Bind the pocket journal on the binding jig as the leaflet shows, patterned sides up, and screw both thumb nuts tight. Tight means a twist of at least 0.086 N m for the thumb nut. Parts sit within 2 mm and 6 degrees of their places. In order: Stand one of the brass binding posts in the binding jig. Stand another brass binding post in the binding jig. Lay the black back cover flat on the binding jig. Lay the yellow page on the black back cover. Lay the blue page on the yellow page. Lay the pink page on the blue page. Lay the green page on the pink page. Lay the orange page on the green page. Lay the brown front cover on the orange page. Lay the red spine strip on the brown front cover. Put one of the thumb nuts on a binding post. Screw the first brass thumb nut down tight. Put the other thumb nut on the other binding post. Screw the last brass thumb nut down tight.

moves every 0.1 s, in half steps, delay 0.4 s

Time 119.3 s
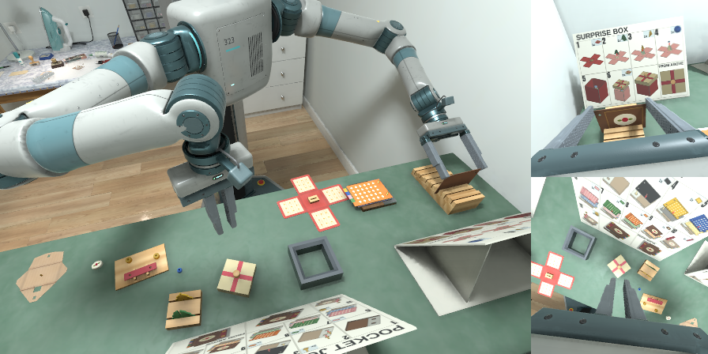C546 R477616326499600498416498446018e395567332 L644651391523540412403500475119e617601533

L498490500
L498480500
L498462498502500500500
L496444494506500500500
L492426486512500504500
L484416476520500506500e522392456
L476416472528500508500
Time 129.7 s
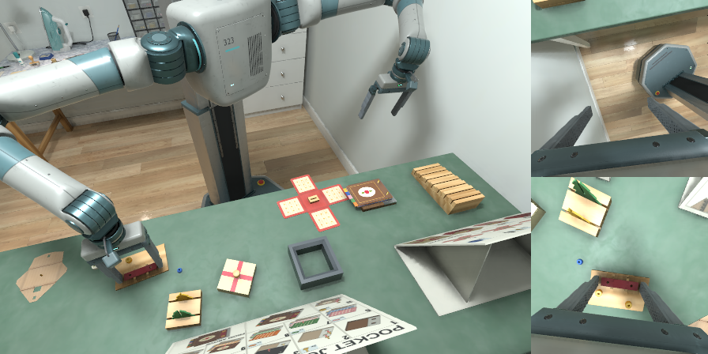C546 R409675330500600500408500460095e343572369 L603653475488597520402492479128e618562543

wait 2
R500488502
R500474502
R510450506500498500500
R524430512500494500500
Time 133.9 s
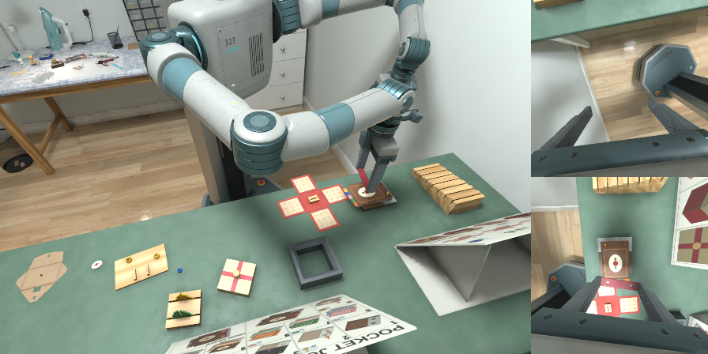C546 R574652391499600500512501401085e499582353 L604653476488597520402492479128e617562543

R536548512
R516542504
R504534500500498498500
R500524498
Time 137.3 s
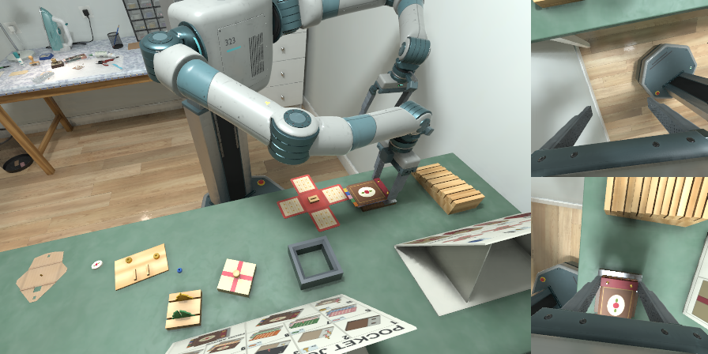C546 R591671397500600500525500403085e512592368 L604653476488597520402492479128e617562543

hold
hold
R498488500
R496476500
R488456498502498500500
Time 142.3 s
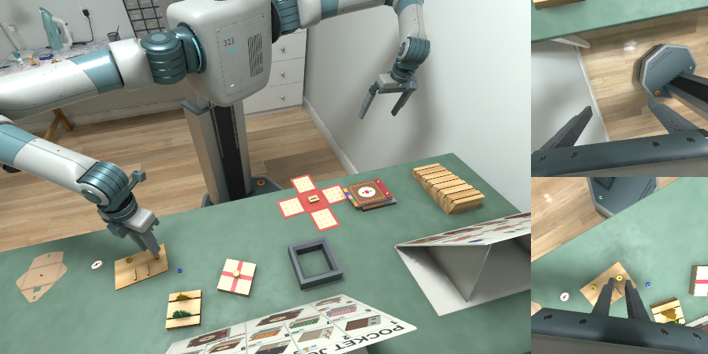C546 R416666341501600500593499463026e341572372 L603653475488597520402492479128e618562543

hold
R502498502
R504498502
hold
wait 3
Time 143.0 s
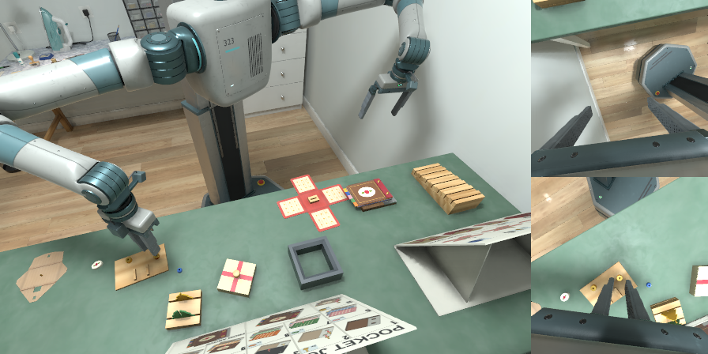C546 R416666341501600500593499463026e341572372 L603653475488597520402492479128e618562543

R498506502
R498514504
R498528504
R500536506
R498540504
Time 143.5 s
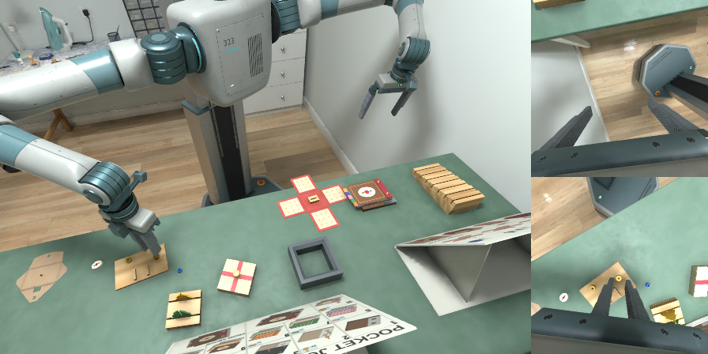C546 R417666341501600500593499463026e341572371 L603653475488597520402492479128e618562543

R500538504
R500530502
R500520502
hold
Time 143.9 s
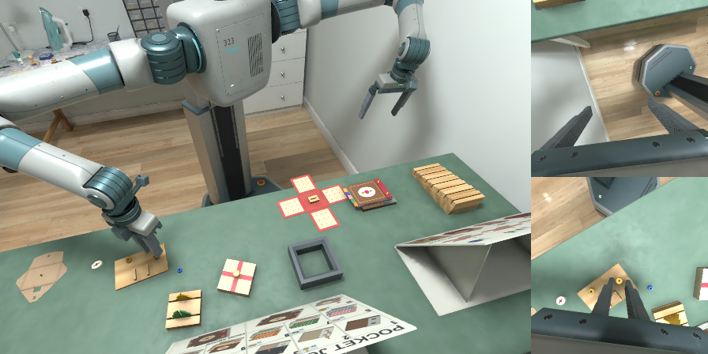C546 R417672342501600500593500463026e342573370 L603653475488597520402492479128e618562543

hold
hold
R498500502500502502483
hold
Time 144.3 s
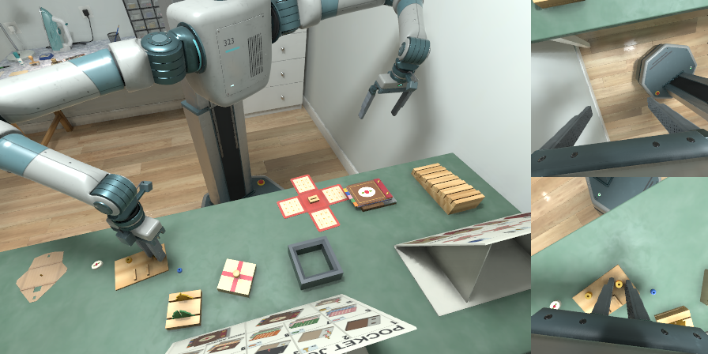C546 R417676342501600500593499463026e344573368 L603653475488597520402492479128e618562543

hold
R500498502500500500500
hold
R500498502500500500504
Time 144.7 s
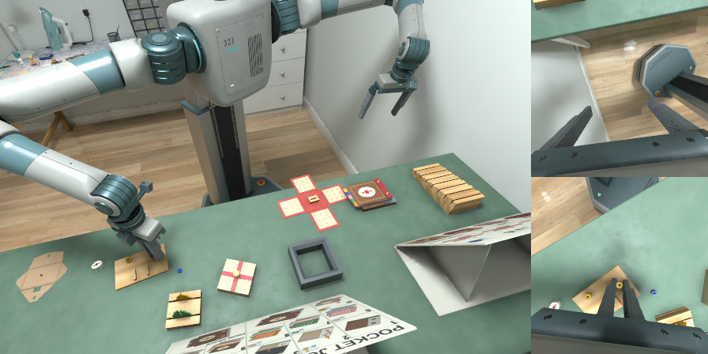C546 R417676342500600500593500462015e344573368 L603653475488597520402492479128e617562543

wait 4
R500488502
R502474502
R510450504500496500500
R524430510500492500500
R546412518500484500500
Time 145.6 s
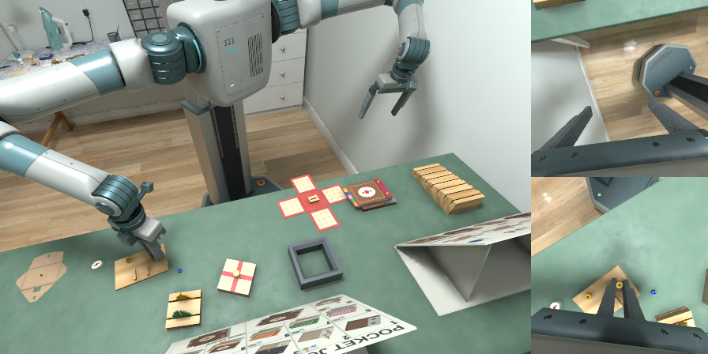C546 R417676342500600500593500462015e344573368 L603653475488597520402492479128e617562543

R568404526500478500500
R586406532500472500500
R600416534500468500500
R612440536502464500500
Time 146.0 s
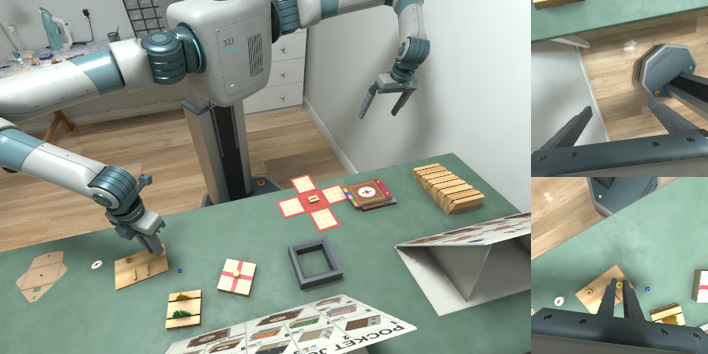C546 R420666343500600500594500466015e343572369 L603653475488597520402493479128e618562543

R622462536502460500500
R628482537502460500500e624510393
R632492537500458500500e638508395
R636496537500458498500e652502403
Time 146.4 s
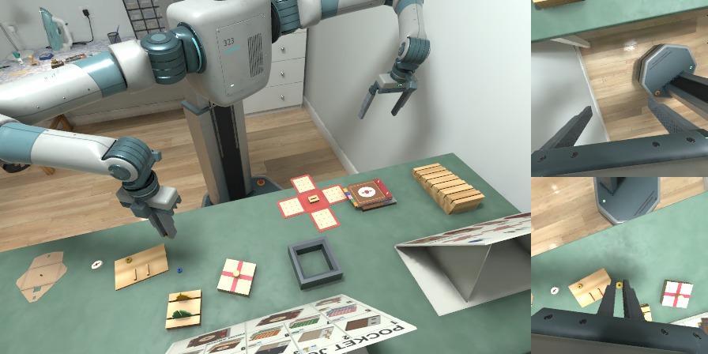C546 R435653348500600500598500482015e352574359 L603653475488597520402493479128e618562543

R636498539500458498500
R638498539500458498500
R638498541500456498500
R638498543500456498500
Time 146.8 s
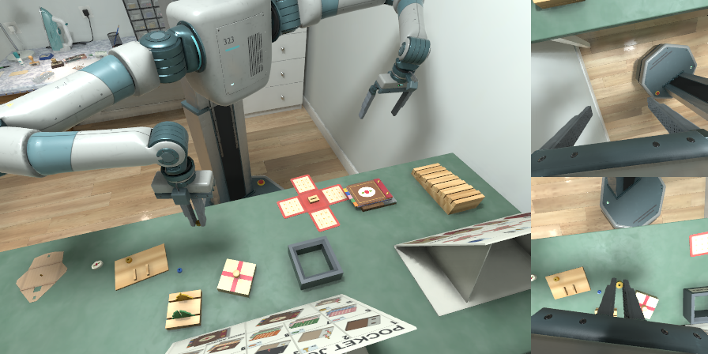C546 R456651353499600500600501505015e373576342 L603653475488597520402493479128e618562543

R638498545500456498500
R638498547500456498500e672504471
R638498547500456498500e672500483
R636498549500454498500e666498493
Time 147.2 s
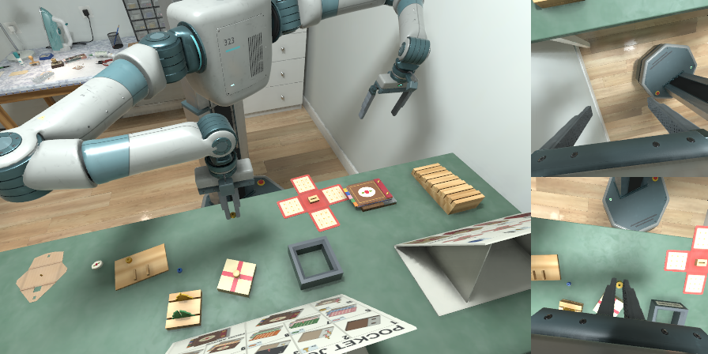C546 R479651360500600500596500529015e400577330 L603653475488597520402493479128e618562543

R634498549500454498500e660500503
R632498551500454498500e656504513
R632498551500456498500e652500521
R630498555500456498500
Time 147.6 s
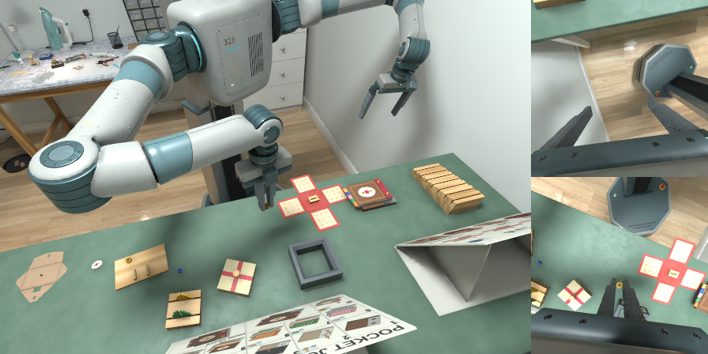C546 R501651367499600500585500552015e427577326 L603653475488597520402493479128e618562543

R630498555500454498500
R628498557500454498500
R628498559500452498500
R628498561500452498500
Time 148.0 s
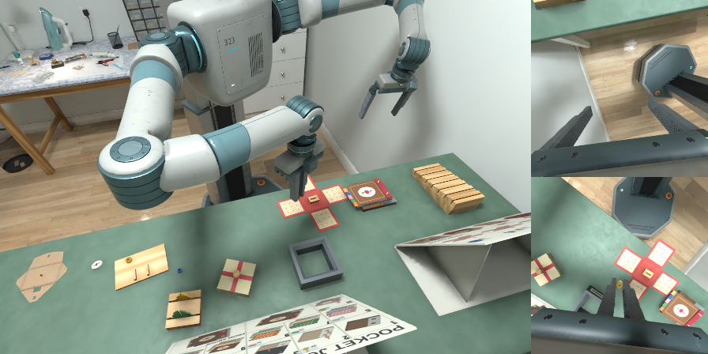C546 R523651375499600500570500572015e452577329 L603653475488597520402492479128e617562543

R628498561500452498500
R628498563500454498500
R626500563500454496500
R622502560500454496500
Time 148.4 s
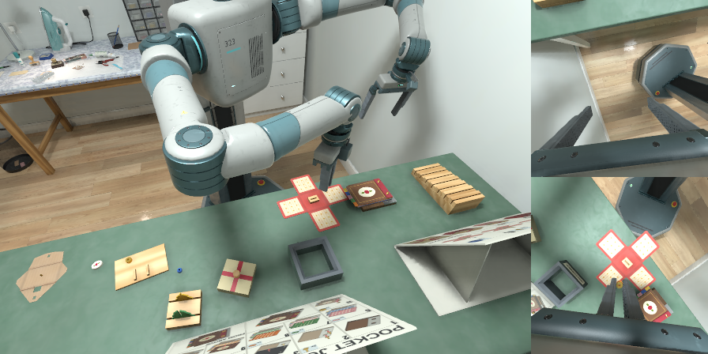C546 R544651384499600500548500588015e475577337 L604653476488597520402492479128e617562544

R620504556500456496500
R616510550500458498500
R610516544500462498500
R592522534500468496500
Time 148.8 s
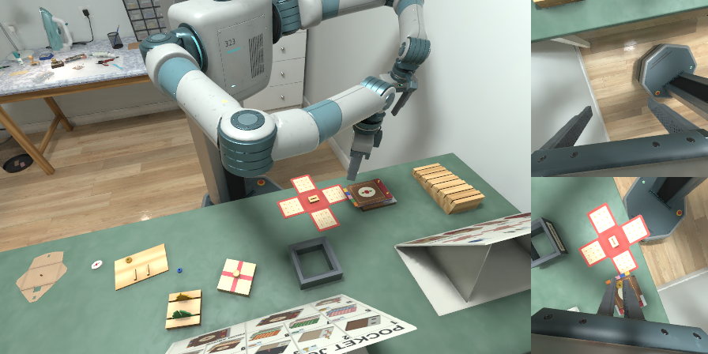C546 R565651394499600501524500597015e494578349 L604653476488597520402492479128e617562543

R570528524498476496500
R542532512498484496500
R520534506
R504530502
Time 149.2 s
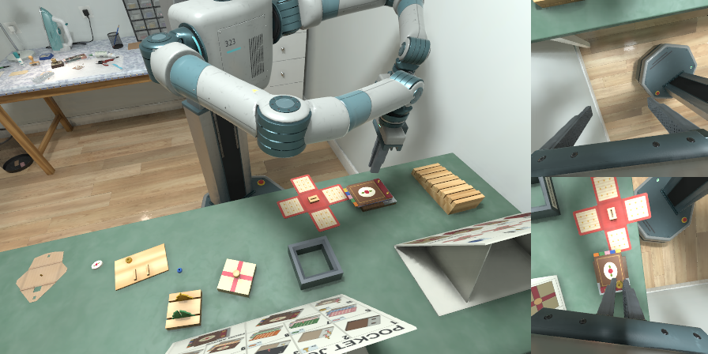C546 R584653402498600501501499600015e509580363 L604653476488597520402492479128e617562543

R500522500
hold
hold
R496500500
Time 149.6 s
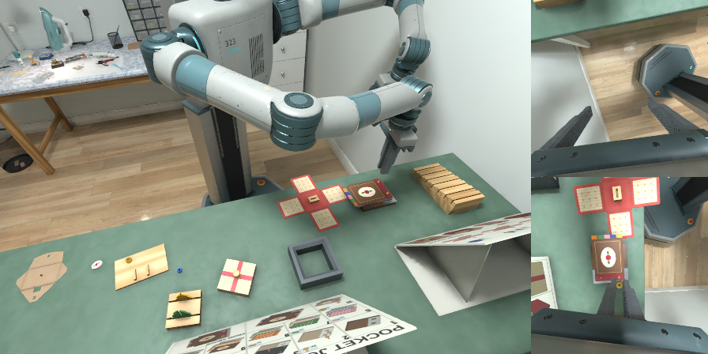C546 R589659404500600500494500600015e513583367 L604653476488597520402492479128e617562543

hold
hold
hold
hold
hold
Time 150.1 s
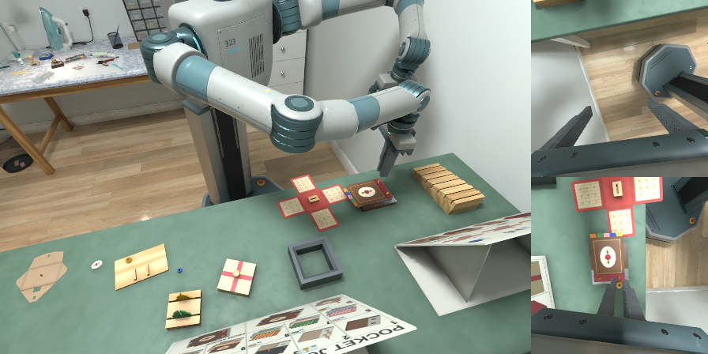C546 R589661404500600500494500600015e513584367 L604653476488597520402492479128e617562543

R494496500
hold
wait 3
R498502500
R498506500
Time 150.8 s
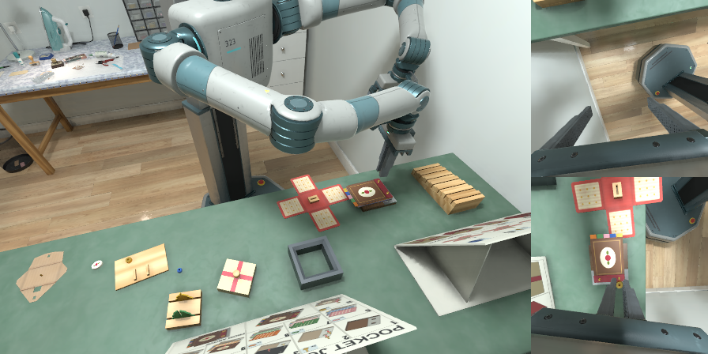C546 R589660404500600500494500600015e512584367 L604653476488597520402492479128e617562543

R496514500
R496520500
R496526500
R498526500
R498522500
R498518500
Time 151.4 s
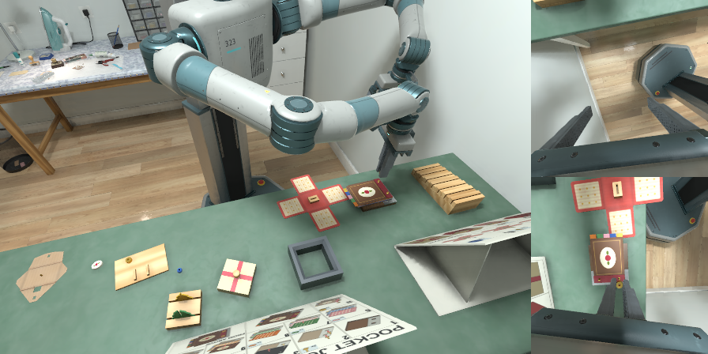C546 R589662404500600500494500600015e512585367 L604653476488597520402492479128e617562543

R498512500
R498508500
hold
hold
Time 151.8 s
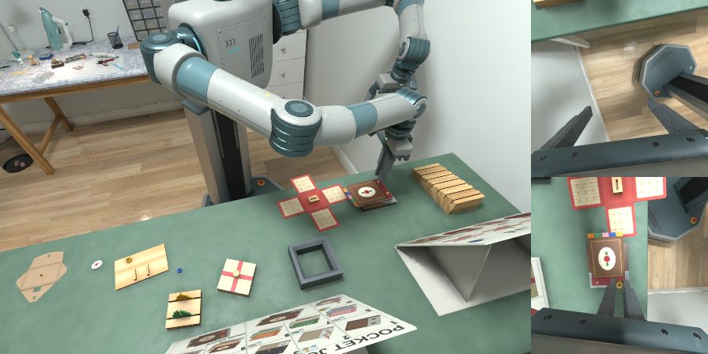C546 R589666404500600500494500600015e512587368 L604653476488597520402492479128e617562543

hold
hold
R496498500
R496500500
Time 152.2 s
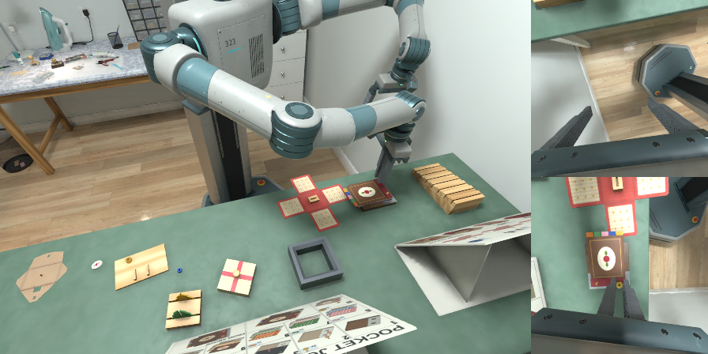C546 R589668404500600500494500600015e512588368 L604653476488597520402492479128e617562543

R496502500
R496504500
R496504500
R496506500
R496506500
R498506500
R498498500
